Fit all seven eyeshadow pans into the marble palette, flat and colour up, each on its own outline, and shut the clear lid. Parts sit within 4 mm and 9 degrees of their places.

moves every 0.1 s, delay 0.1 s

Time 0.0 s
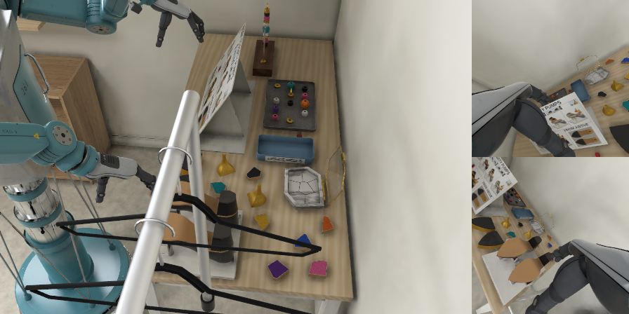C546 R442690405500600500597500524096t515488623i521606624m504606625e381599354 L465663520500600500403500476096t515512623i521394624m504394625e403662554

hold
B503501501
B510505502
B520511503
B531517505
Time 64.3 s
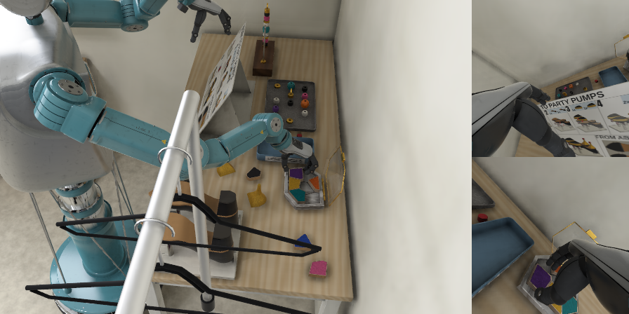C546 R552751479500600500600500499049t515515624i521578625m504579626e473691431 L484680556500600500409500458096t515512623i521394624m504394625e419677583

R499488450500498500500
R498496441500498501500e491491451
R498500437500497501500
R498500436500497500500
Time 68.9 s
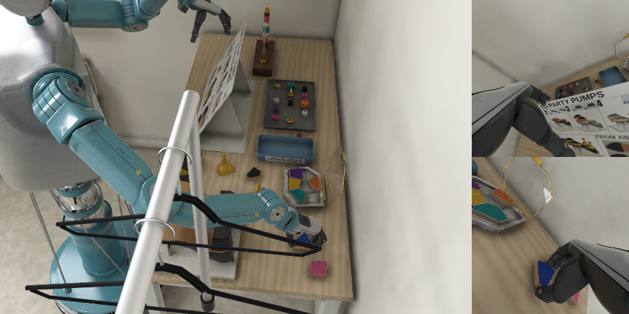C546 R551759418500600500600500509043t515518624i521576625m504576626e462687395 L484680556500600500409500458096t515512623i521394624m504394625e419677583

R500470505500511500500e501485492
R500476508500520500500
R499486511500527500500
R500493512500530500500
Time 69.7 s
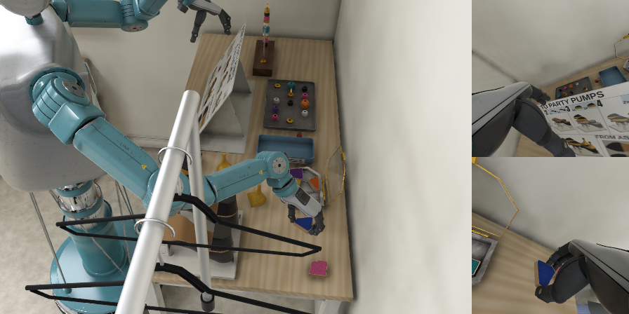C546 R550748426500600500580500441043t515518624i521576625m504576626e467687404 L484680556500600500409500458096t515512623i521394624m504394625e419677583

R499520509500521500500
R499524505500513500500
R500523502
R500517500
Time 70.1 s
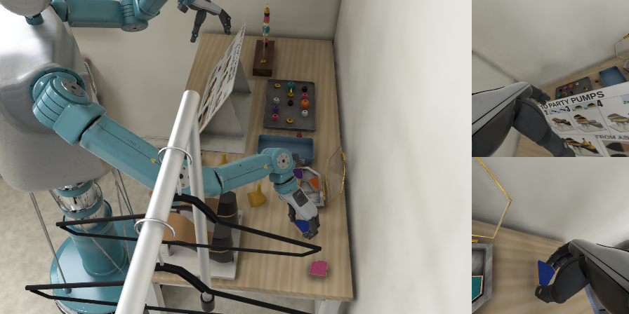C546 R550757428500600501566500425043t515518624i521576625m504576626e469692415 L484680556500600500409500458096t515512623i521394624m504394625e419677583

R500509500
R500504500
hold
hold
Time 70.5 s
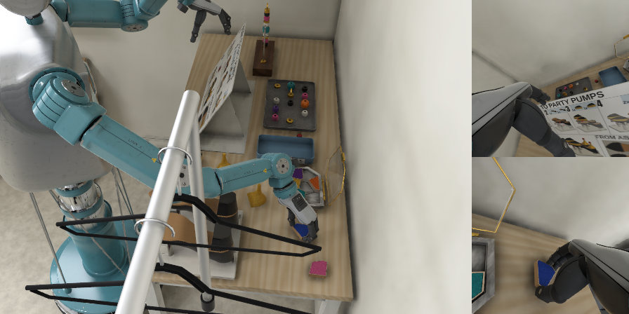C546 R550760428500600500567500425043t515518624i521576625m504576626e469693416 L484680556500600500409500458096t515512623i521394624m504394625e419677583

hold
R500501500
R500503500
R500504500
R500505500
R500504500
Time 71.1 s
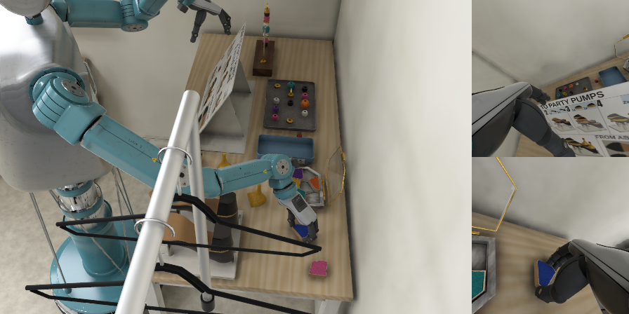C546 R550761428500600500567500425043t515518624i521576625m504576626e469693417 L484680556500600500409500458096t515512623i521394624m504394625e419677583

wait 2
Rt500506499i500496499m500497499
Rt500499500i500499500m500499500
Ri500501500m500501500
Rt500499500i500502500m500502500
Rt500499500i500503500m500503500
Rt500498500i500503500m500503500
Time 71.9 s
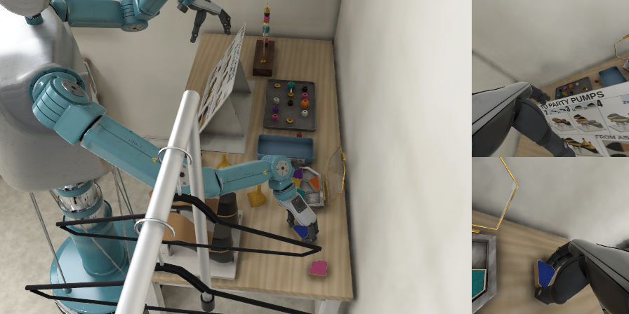C546 R550762428500600500567500425048t515515624i522578625m504578626e469693417 L484680556500600500409500458096t515512623i521394624m504394625e419677583

Rt500492500i500507500m500508500
Rt500493500m500506500
hold
hold
hold
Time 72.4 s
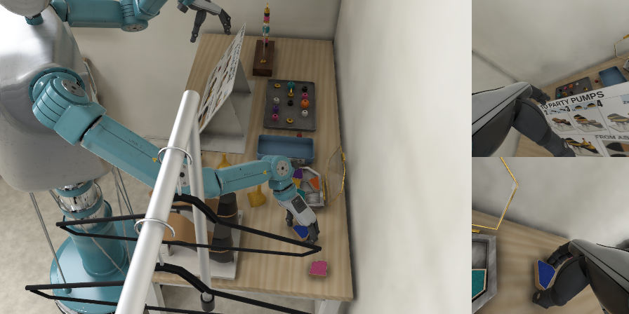C546 R550762428500600500567500425061t515508624i522585625m504585626e469693417 L484680556500600500409500458096t515512623i521394624m504394625e419677583

Rt501500500
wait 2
R500491500
R499480500
R497470503500497500500e501488483
R495465509500493501500e500486480
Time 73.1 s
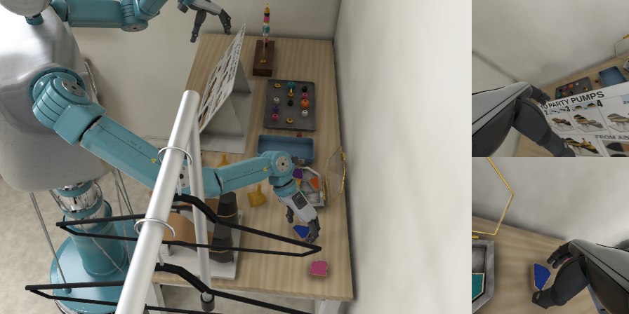C546 R550754429501600500568500427061t515508624i522585625m504585626e469691413 L484680556500600500409500458096t515512623i521394624m504394625e419677583

R488467521500484501500e496489477
R480473532500475500500e493491475
R476478537500471500500
R476482539500470501500
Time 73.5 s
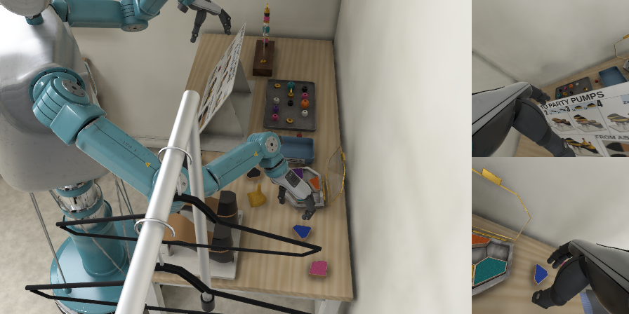C546 R542742441501600500587499451061t515508624i522585625m504585626e466686403 L484679556500600500409500458096t515512623i521394624m504394625e419677583

R476485540500469501500
R476485539500469501500
R477485538500470501500
R478485538500471500500
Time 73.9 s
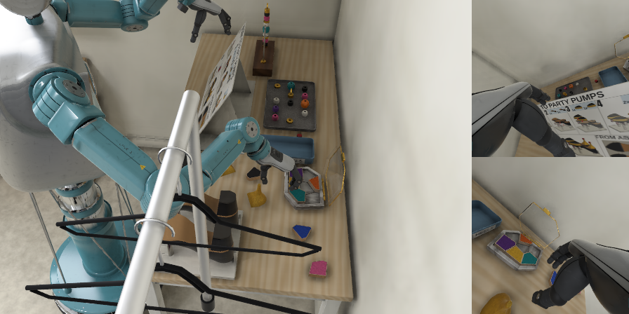C546 R533736455500600499599500489061t515508624i522585625m504585626e465685399 L484680556500600500409500458096t515512623i521394624m504394625e419677583

R481487533501475500500
R485490526501480501500
R490493518500486501500
R493495512500491500500
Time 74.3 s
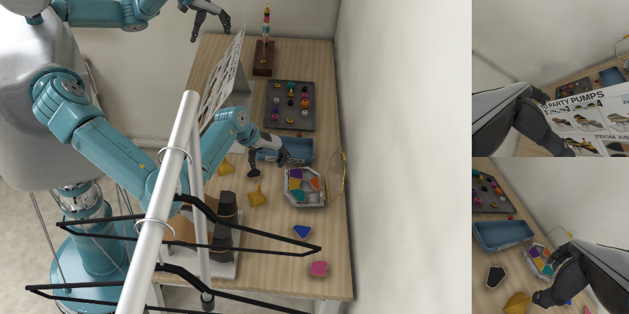C546 R526731468500600499597500523061t515508624i522585625m504585626e465683398 L484680556500600500409500458096t515512623i521394624m504394625e419677583

R496497506501496500500
hold
hold
R501500500500500500500
hold
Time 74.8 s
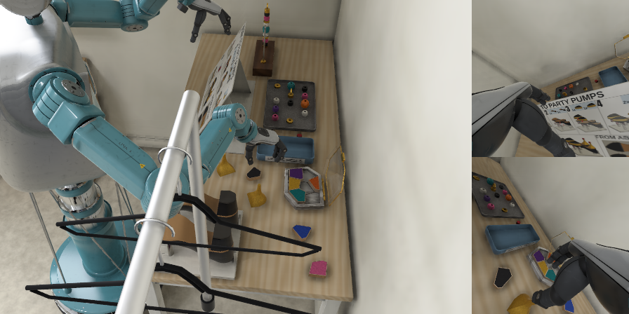C546 R524730470500600500596500528061t515508624i522585625m504585626e466683398 L484680556500600500409500458096t515512623i521394624m504394625e419677583

R500500500 B501499501
B507493510
B518483525
B529474539
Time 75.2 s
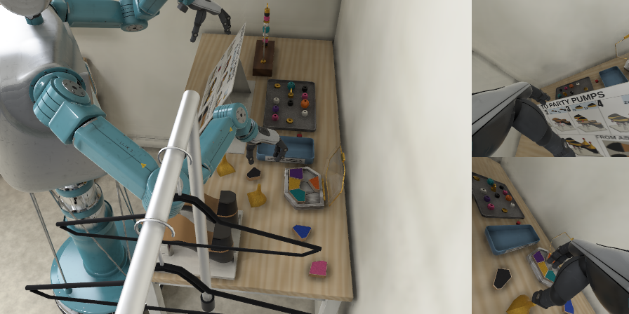C546 R525729471501600500596500529061t515508624i522585625m504585626e468683399 L484679557500600500410500457096t515512623i521394624m504394625e420677583

B534470544
B531473540
B521481528
B508493512
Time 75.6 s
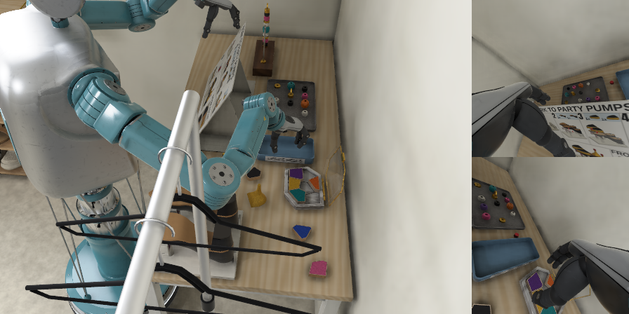C546 R546730487500600500591500542061t515508624i522585625m504585626e499683408 L494680567500600500416500445096t515512623i521394624m504394625e426677584

hold
hold
hold
hold
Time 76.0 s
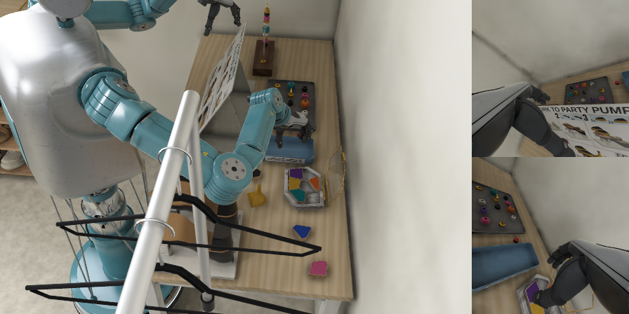C546 R546730489500600500590500543061t515508624i522585625m504585626e499683409 L493679568500600500417500444096t515512623i521394624m504394625e425677584

hold
hold
R504505491500494500500t500501500i500499500
R510510481500488500500m500499500
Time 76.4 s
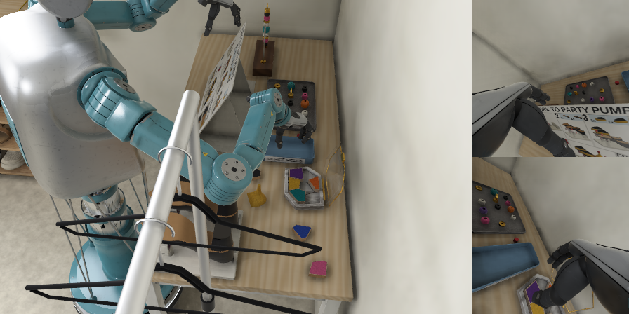C546 R546730488500600500590500544061t515508624i522585625m504585626e499682407 L493680568500600500417500444096t515512623i521394624m504394625e425677584

R515515472500482500500
R518517466500477500500t500501500
R519519463500476501500
R520519463500476500500
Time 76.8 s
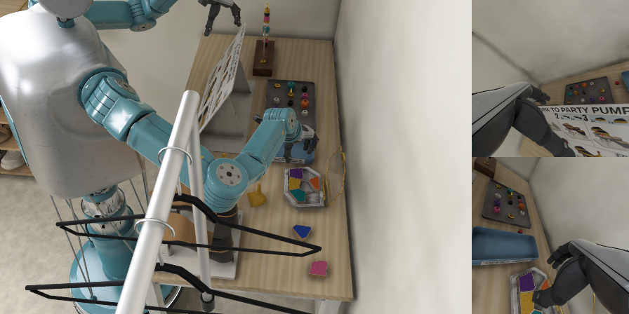C546 R553737476500600499574501567060t515509624i522584625m504584626e496678399 L494680568500600500417500444096t515512623i521394624m504394625e425677584

R518518461500476500500
R513516458500475500500
R508514456500474500500
R498511451501474499500
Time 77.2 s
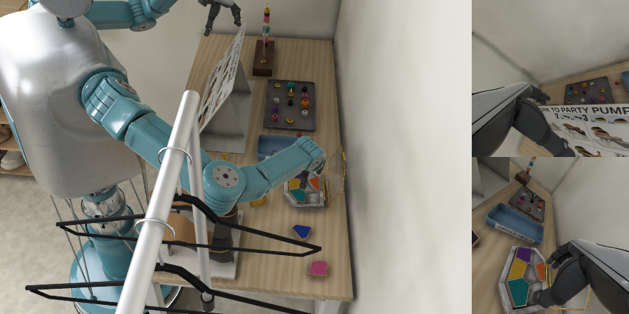C546 R560744458500600499546501589059t515509624i522584625m504584626e494678397 L494680568500600500417500444096t515512623i521394624m504394625e425677584

R488507446501473500500
R484505447500475500500
R483506453500478500500
R486511466500484500500e498499497
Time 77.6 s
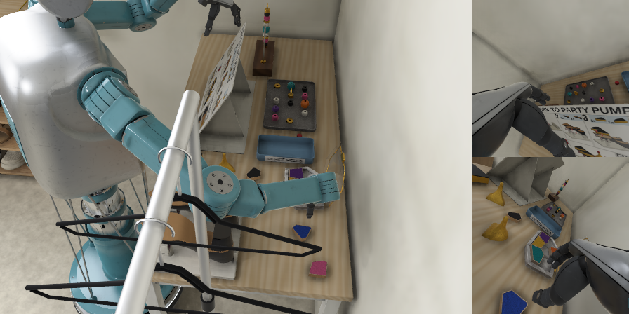C546 R555747436500600501511499599059t515510624i522584625m504584626e491677393 L494680567500600500417500444096t515512623i521394624m504394625e425677584

R492517481499491500500
R496516493499496500500
R498511498
R500505500
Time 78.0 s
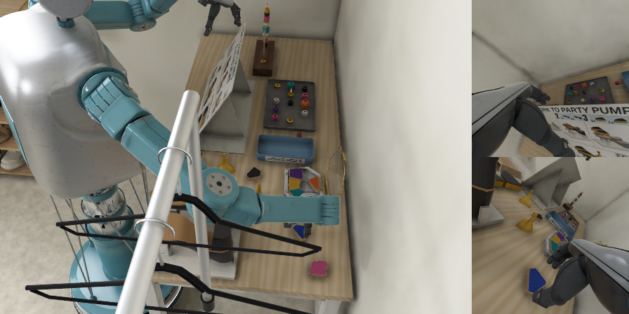C546 R552753429501600500499500600059t515510624i522584625m504584626e491679394 L494680568500600500417500444096t515512623i521394624m504394625e425677584

hold
hold
hold
hold
